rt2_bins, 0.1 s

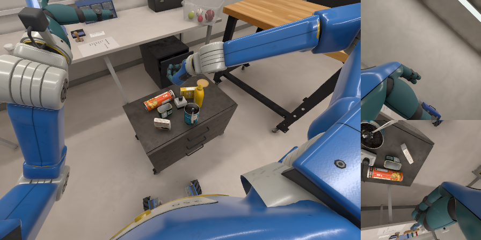R 600 -147 472, 98 11 -18, -21 61 -77, 0, tips 14 48 121, 22 49 125, 4 45 122. L 547 54 721, 65 -76 1, -71 -61 -35, 96, tips 15 12 123, 21 -106 124, 4 -106 125. Base. Head -18 56. Camera 121 -23 815, 53 -17 -83, -31 -95 0

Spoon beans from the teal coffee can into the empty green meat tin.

0 128 128 121 128 128 128 255 128 128 128 128 128 128 128 128 128 128 128 120 128 128 128 0 128 128 128 128 128 128 128 128 128 128 128 128 128 128
